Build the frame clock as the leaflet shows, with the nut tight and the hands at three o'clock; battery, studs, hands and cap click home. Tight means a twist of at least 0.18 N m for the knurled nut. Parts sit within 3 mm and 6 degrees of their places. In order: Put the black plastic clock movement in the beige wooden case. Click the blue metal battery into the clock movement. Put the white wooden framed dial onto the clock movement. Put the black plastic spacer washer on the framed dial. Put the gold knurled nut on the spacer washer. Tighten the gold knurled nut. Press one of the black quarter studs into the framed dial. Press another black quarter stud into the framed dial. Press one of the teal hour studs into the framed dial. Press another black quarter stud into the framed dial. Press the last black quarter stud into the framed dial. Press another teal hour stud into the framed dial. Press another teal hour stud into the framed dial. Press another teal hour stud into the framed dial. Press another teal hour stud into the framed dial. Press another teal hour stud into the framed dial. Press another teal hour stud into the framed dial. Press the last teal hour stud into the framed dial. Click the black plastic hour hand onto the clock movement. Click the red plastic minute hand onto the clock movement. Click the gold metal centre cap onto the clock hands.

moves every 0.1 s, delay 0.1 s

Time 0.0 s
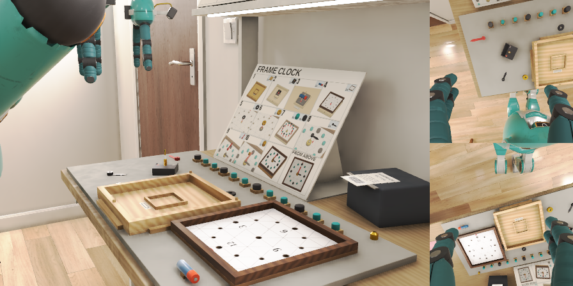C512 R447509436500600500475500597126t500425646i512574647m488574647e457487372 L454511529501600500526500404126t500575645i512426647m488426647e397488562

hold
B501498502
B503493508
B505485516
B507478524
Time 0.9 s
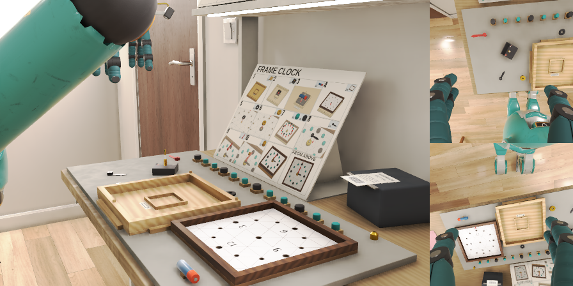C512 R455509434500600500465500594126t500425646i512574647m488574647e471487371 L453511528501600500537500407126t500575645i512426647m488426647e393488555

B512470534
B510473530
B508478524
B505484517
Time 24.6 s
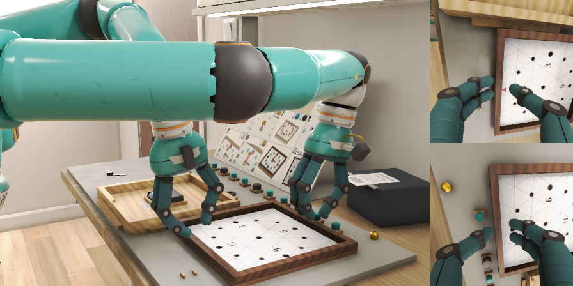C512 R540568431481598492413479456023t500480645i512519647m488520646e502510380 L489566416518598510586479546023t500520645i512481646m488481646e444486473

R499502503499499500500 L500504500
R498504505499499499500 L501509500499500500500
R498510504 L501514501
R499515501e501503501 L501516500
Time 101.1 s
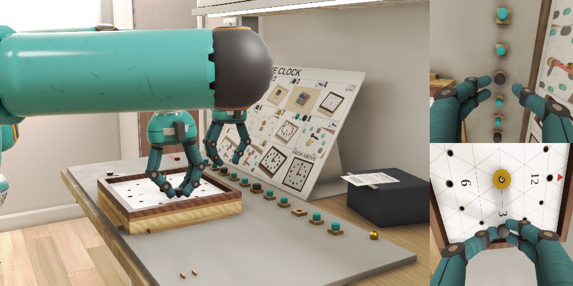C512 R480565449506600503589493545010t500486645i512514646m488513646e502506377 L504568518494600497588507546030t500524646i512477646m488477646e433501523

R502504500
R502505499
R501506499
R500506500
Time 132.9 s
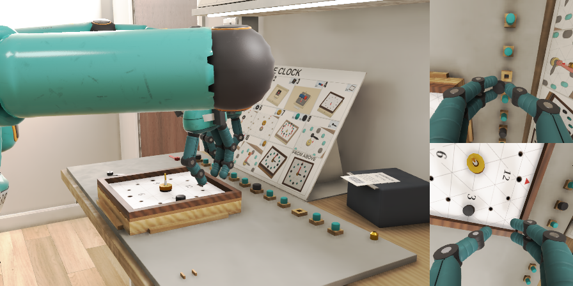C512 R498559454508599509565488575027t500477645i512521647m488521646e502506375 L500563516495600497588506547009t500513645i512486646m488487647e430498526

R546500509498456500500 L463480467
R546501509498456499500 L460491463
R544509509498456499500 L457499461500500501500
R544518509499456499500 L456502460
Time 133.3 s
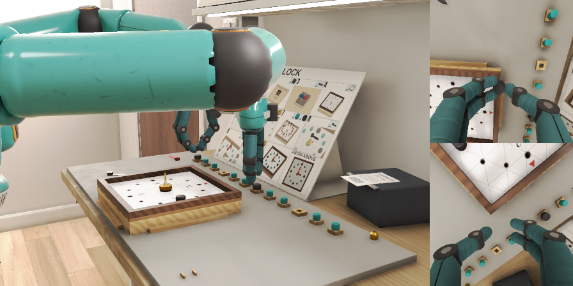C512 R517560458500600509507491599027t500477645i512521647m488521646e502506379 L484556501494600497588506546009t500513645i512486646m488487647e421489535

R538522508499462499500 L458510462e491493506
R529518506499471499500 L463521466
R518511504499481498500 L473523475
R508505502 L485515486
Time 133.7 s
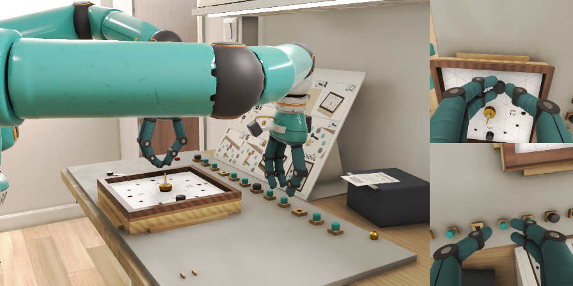C512 R531567460496600507461492592027t500477645i512521647m488521646e500510389 L469560487495600497588506546009t500513645i512486646m488487647e417486537

L494506494
hold
hold
hold
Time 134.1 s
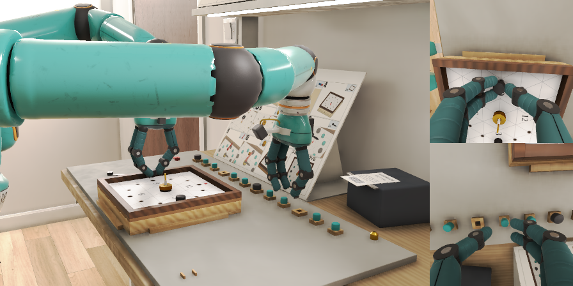C512 R533568461497600506455493589027t500477645i512521647m488521646e500511391 L465564484494600497588507546009t500513645i512486646m488487647e418488538

L500501500
L500503501
L501505501
L501505501
L500505500
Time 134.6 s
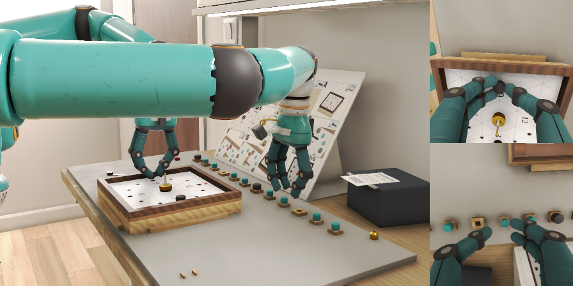C512 R533568461497600506455493589027t500477645i512521647m488521646e500511391 L465565484494600497588507546009t500513645i512486646m488487647e418489538

L500505500
L500504500
L500500500i500507497
hold
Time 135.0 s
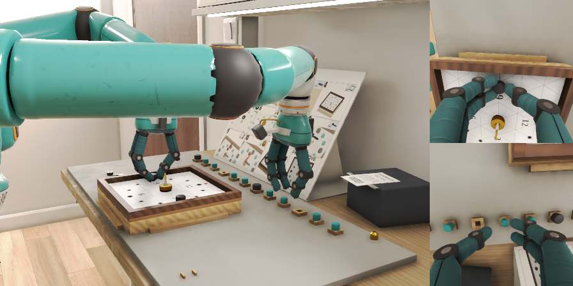C512 R533568461497600506455493589027t500477645i512521647m488521646e500511391 L465567484494600497588507546008t500512645i512486646m488487647e418489538

hold
hold
hold
hold
R498502500t500504500i500496500m500496500 Lt500494498i500505498m500506498
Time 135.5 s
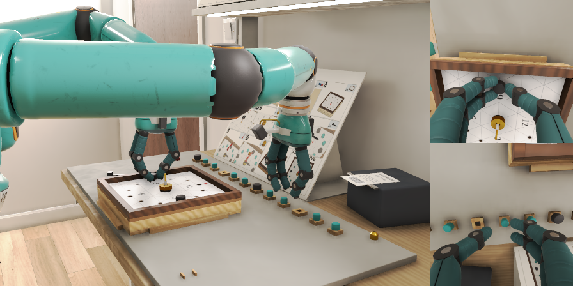C512 R533568461497600506455493589027t500477645i512521647m488521646e500511391 L465567484494600497588507546008t500513645i512487646m488487647e418489538

R496504501t500502499i500497499m500498499 L500500500t500498499i500502499m500502499
R497510501t500505499i500495499m500496499 Lt500501500i500499500m500499500
R499514501t500501500i500499500m500499500 L500499500t500502500i500498500m500498500
R500511500t500503500i500497500m500498500 Lt500503500i500497500m500497500
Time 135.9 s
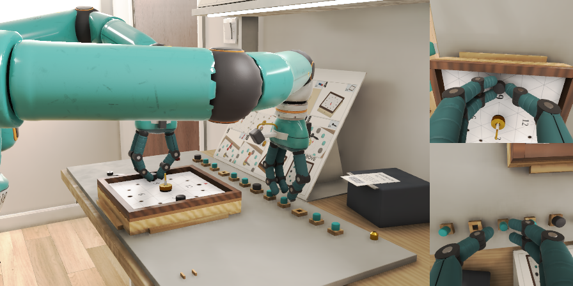C512 R532571461497600506455494589020t500481645i512518646m488518646e500512391 L465567484494600497588507546011t500514645i512485646m488486647e418489538

R500506500t500501501m500499501 Lt500504500i500496500m500496500
R500503500t500503501i500496501m500496501 Lt500505500i500495500m500495500
R500502500t500503501i500496501 L500498500i500498500m500497500
Rt500505500i500495500m500495500 L501494500499500502500
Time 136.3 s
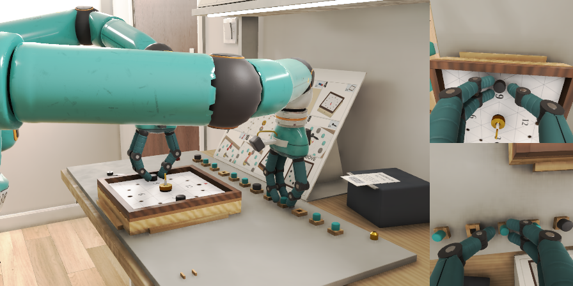C512 R532573461497600506455494589016t500483645i512515647m488516647e500514391 L465566484494600497588507546020t500518646i512481646m488482647e418489538

Rt500505500i500497500m500494500 L501490500498500503500
R500501499t500505500i500499499m500494500 L499490499499500503500
Rt500505500m500499499 L496493498499500502500
Rt500505500m500500499 L491497495499500502500
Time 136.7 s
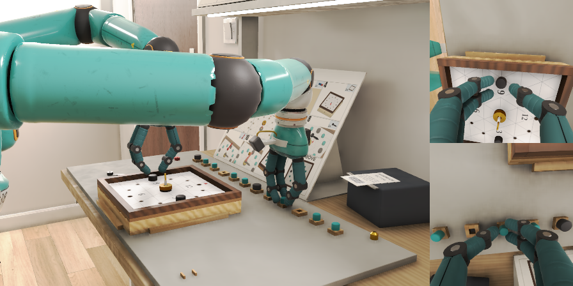C512 R532573461497600506455493589008t500488646i512513647m488513648e500514391 L465563484491599495588511546022t500520646i512481646m488481647e418488537

R501501499500500500500t500503500 L487499493499500502500
Rt500503499i500496499m500494499 L489501495499500502500
R500500500t500505497i500493498m500491498 L494503497
R500496500t500507496i500491497m500489497 L498506499
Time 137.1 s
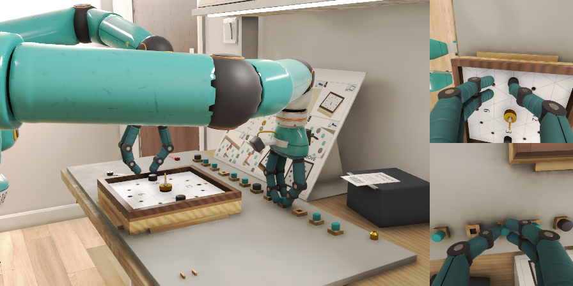C512 R532574461497600506455493589006t500491646i512515647m488515648e500514391 L460562481488599493588514546022t500520646i512481646m488481647e417488538

R500489499 L500506500
R496477498500498500500t500506497i500492497m500489496 L500506500
R487468499500494500500 L500506500
R471465497500488500500 Lt500502501
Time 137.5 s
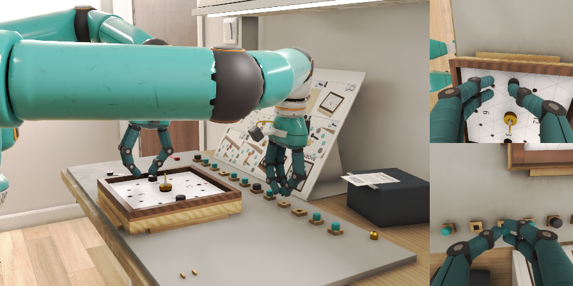C512 R531569461497600506454493588000t500493644i512511646m488509646e500512390 L460564481488599494588514546020t500518645i512481646m488481647e418489538

R456469494500482500500t500503499i500496499m500498499e503484481 Lt500503502
R446481492500477501500e502489480 L498499499t500504502
R441494492500475501500t500505498i500495498m500498499 L499493500t500509502i500496500m500496500
R441510492499476501500i500494498m500497499 L503488507t500509501i500495500m500495500
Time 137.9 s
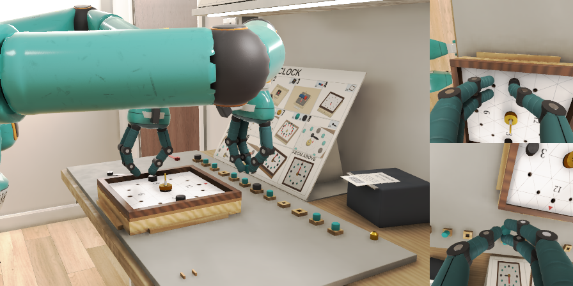C512 R514556459496600506433493574000t500493644i512512646m488506645e501506383 L460563481488599494588514546021t500519645i512481646m488481647e417488538

R447520493499478501500t500506497 L506487517500500500500t500504500
R462521495500484501500i500493497 L512492532500500499500
R477515497500490501500 L518497545501500499500t500498499
R490508498 L521500554501500499500
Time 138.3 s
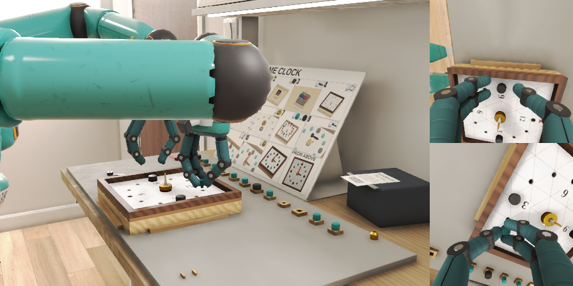C512 R491563456494600504413493549000t500493644i512512646m488505645e501509380 L463559491488599494588513546032t500526646i512476646m488476647e414487541

R497502500i500493498 L522501557501500498500
L522501558
L522500558501500498500e497502503
L523500558501500498500
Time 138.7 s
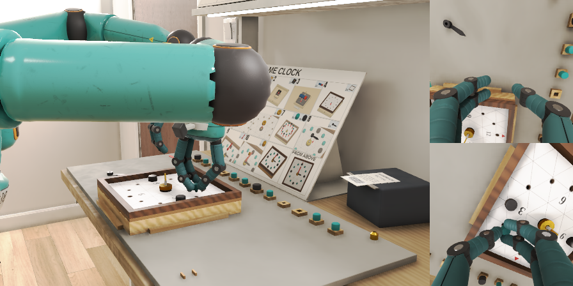C512 R490564456494600503412493547000t500493644i512512647m488505645e501511380 L473559516490599494588512546031t500524645i512476646m488476647e410490545

L523501558502500498500
R500500500 L522509556502500498500
L520517552
L516521541501500498500
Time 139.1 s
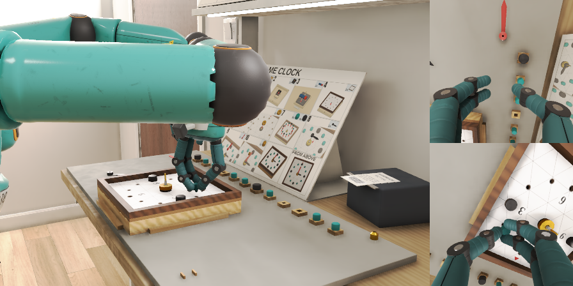C512 R490564456494600503412493547000t500493644i512512647m488505645e501511380 L481560538492600496588509546031t500524645i512476646m488476647e412493544

L511520527
L506512513
L502505504
hold
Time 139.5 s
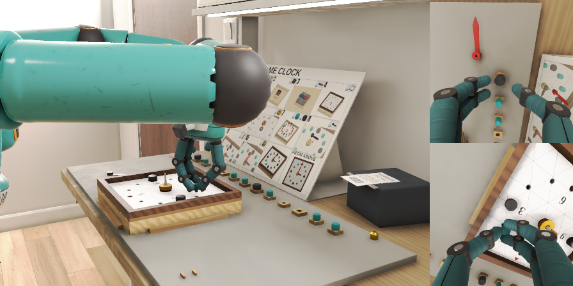C512 R490564456494600503412493547000t500493644i512512647m488505645e501511380 L486568551493600496588508546031t500524645i512476646m488476647e417500541

hold
hold
R500502500
R500504500
R500506500
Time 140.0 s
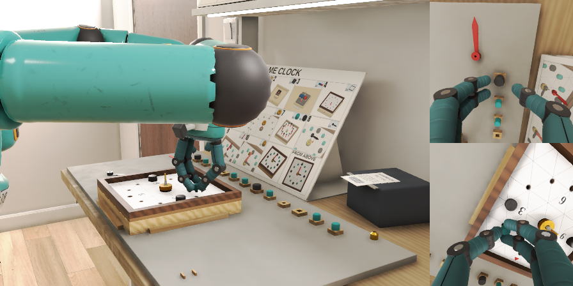C512 R490564456494600503412493547000t500493644i512512647m488505645e501511380 L486568551494600496588507546031t500524645i512476646m488476647e417500541

R501506500
R500506500
R500506500e500499498
hold
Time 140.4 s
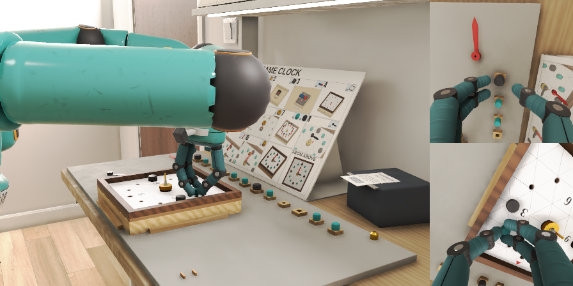C512 R490567455494600503412493547000t500493644i512512647m488505645e501512380 L486568551494600496588507546031t500524645i512476646m488476647e417500541

R500500500
hold
hold
hold
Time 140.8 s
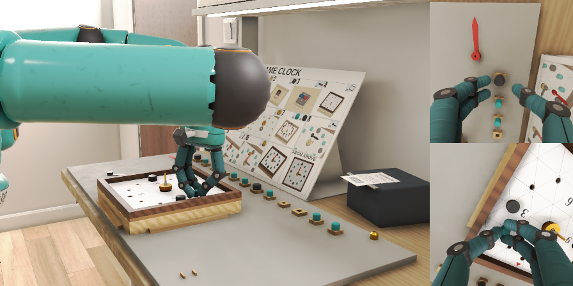C512 R490567455494600503412493547000t500493644i512512647m488505645e501512380 L486568551494600496588507546031t500524645i512476646m488476647e417500541

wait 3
Rt500502499i500496498m500501500
Rt500494500i500501499m500507501
Rt500489502i500505500m500511502
Rt500489501i500505500m500512502
Rt500489502i500505500m500512502
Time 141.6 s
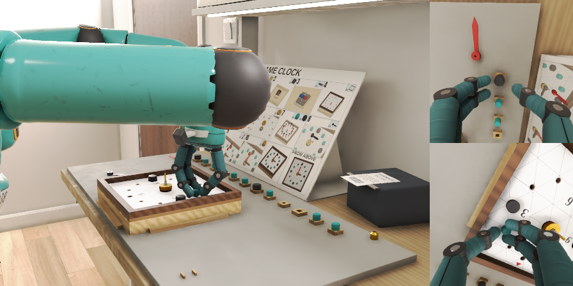C512 R490567455494600503412493547006t500488644i512514646m488509645e501512380 L486568551494600496588507546031t500524645i512476646m488476647e417500541

Rt500491501m500510501
Ri500501500m500503500
R501501499t500494501m500499500
Rt500495502i500499500
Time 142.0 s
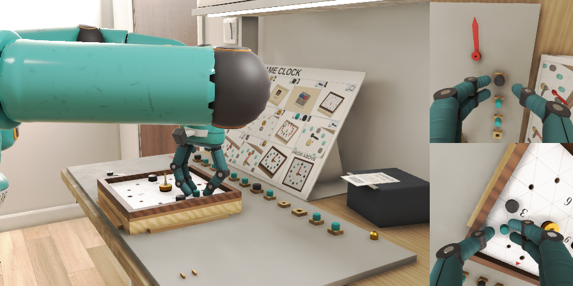C512 R490567456494600503412493547020t500481645i512518646m488520647e501511380 L486568551494600496588507546031t500524645i512476646m488476647e417500541

Rt500496502 L500501500t500496500i500503500m500504499
R500500500t500497502 L498504500t500498499i500501500m500503499
Rt500498502 L497509500t500495498i500504499m500505498
L498512500t500500501i500499500m500500501
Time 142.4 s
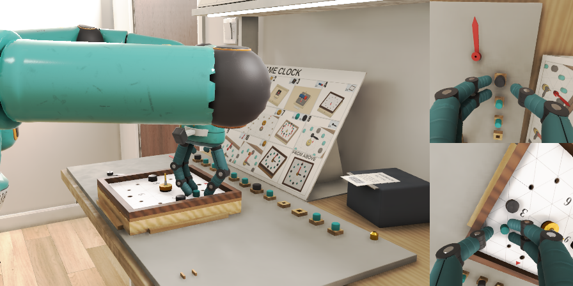C512 R490567456494600503412493547021t500479646i512517646m488517647e501511380 L486569551494600496588507546027t500522645i512478646m488479646e416500541

R501500499t500499501 L499512500t500497500i500502500m500502500
R501495499501500502500t500499500 L500509500t500500501m500501501
R500489500502499503500t500501500 L501505500t500496500i500504500m500505500
R499489501502500503500t500502499 Lt500496500
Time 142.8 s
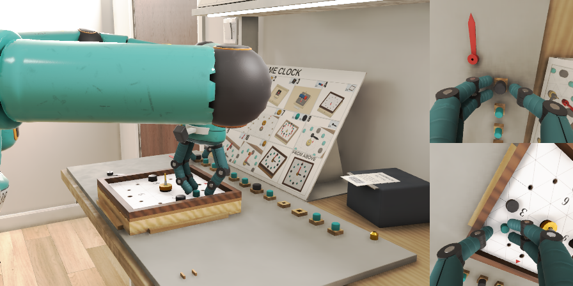C512 R490565455492600504412491547021t500479647i512517646m488517647e501511379 L485573551494600496588507546023t500520645i512479646m488480646e416502542

R497492502t500503499 L500500500i500504500m500505500
R490496504501500502500 Lt500496500i500504500m500505500
R485499507502500502500 Lt500496500m500505500
R488502506 Li500504501m500505500
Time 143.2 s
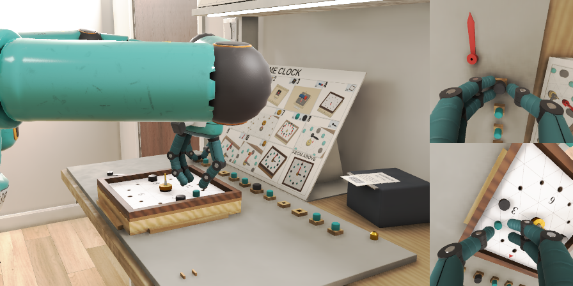C512 R488562456489599506412488547019t500481646i512517646m488517647e501510379 L485573551494600496588507546015t500516645i512483646m488485647e416502542

R494504503500500501500 Li500504501m500506500
R498506501 Lt500501500i500504500m500506499
R500506500 Li500500499m500507499
R501505500 L500497501t500497499i500503499m500504498
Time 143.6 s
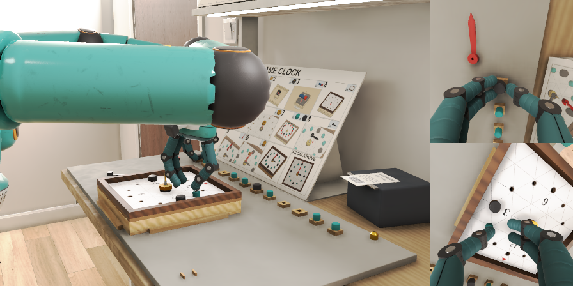C512 R484564458488599507413486547018t500482645i512517646m488517647e501511380 L485573551494600496588507546012t500515646i512486647m488487648e416502542

R500506500 L500490500t500492497i500504498m500505497
L499478495500502500500t500489496i500507498m500507497
R499504500t500498501 L497469487500506500500t500491497i500505498m500505498
R499499500 L492468472500514500500t500494498i500504499m500504499
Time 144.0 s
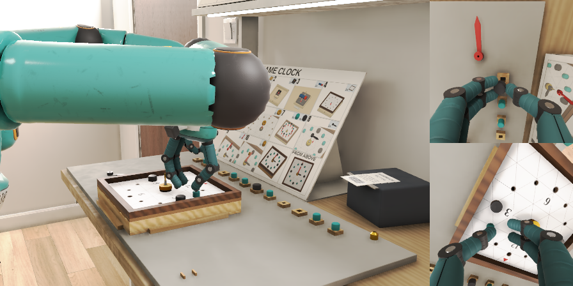C512 R485564458488599507413487547016t500484644i512517646m488517647e501512380 L485567549494600497589507544009t500514645i512487646m488488647e415500542

R500493501t500492502i500505500m500504500 L487473457500521500500m500505498
R506488505500503500500t500489501i500507500m500506500 L483484446500526500500
R515487510500507499500t500493500i500506500 L481494441500528500500t500493497i500506498m500506498
R528492520500513499500t500498499 L481500441499529501500t500492497
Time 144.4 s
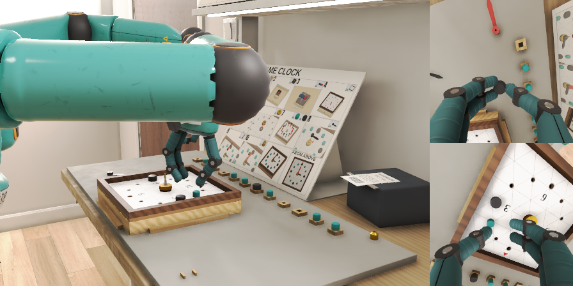C512 R486561459488599507414487549028t500476646i512521646m488521647e501510381 L479557530494600500599506514009t500514645i512487647m488488647e410492545

R540497529499519498500 L482501440499529501500i500507498m500507498
R547500534498523498500t500501500 L482500440499529500500e510493492
R550502535498524498500 L482500440499529500500
R548512533498523498500 L481500441499529501500
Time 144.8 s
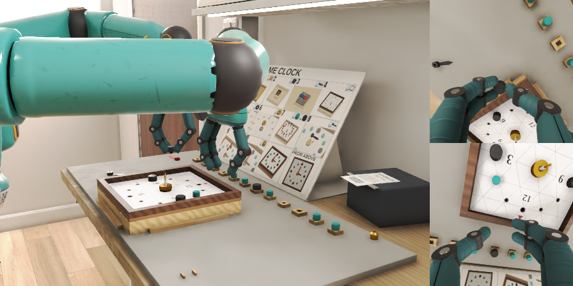C512 R504560472492599507431489572031t500475645i512523646m488523647e500509391 L471557504494600503595507470009t500513645i512487647m488488647e412489543

R543521530499521498500 L482500441499529500500
R531521522499515498500 L481500441499529500500
R518515513499509498500 L481502441500528500500
R508508505500504498500 L482510443500527500500e527501472
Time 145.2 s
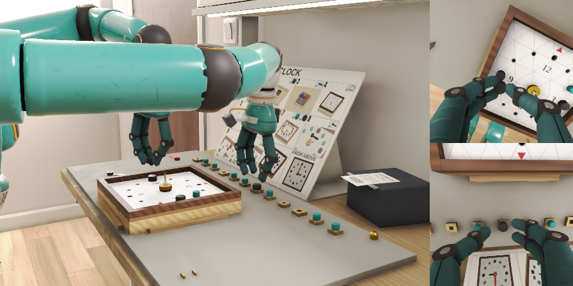C512 R519566482495600506451492587031t500475646i512523646m488523647e494511408 L464557482495600504577507437009t500513645i512487647m488488647e420488536

L484517448499525501500
L489515463499518501500
L493510479499511500500
R499500501 L497505491
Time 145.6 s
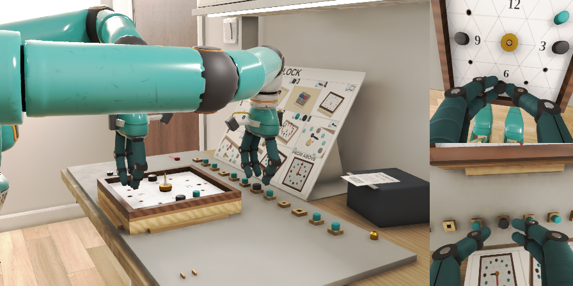C512 R521568483497600506454493589031t500475646i512523646m488523647e493512411 L457563459497600506549507413009t500513645i512487647m488488647e431490524

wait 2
L500500500500500500500
hold
L500502500
L500504500
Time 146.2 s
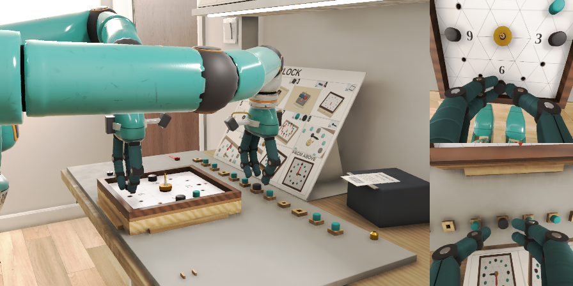C512 R521568483497600506454493589031t500475646i512523646m488523647e493512410 L457564458497600506547507412009t500513645i512487647m488488647e432491522

L500506500
L500506499
L499506499
L500505500
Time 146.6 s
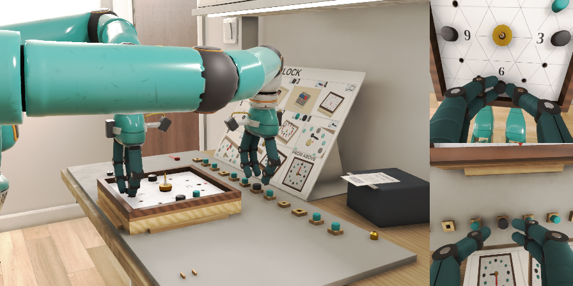C512 R521568483497600506454493589031t500475646i512523646m488523647e493512410 L457566458497600506547507412009t500513645i512487647m488488647e432492522

L500503501
L500500500
hold
L500500500
hold
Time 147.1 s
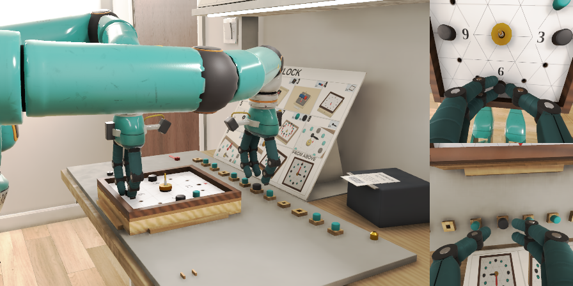C512 R521568483497600506454493589031t500475646i512523646m488523647e493512410 L457567458497600506547507412009t500513645i512487647m488488647e432493522

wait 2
Lt500496499i500503499m500503499
Lt500499500i500501500m500501500
Lt500502500i500498500m500498500
L500500500t500503500i500497500m500497500
Lt500504500i500496500m500496500
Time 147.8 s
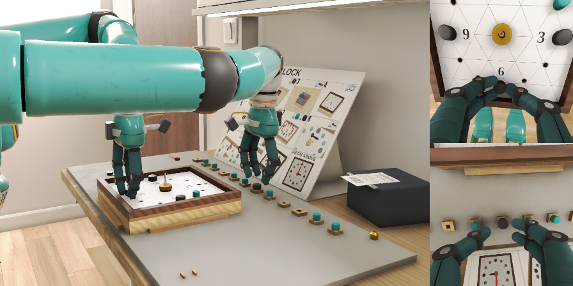C512 R521568483497600506454493589031t500475646i512523646m488523647e493512411 L457567458497600506547507412010t500514645i512486647m488487648e432492522

Lt500506500i500495500m500493500
Lt500506500m500495499
Lt500506500i500498499
hold
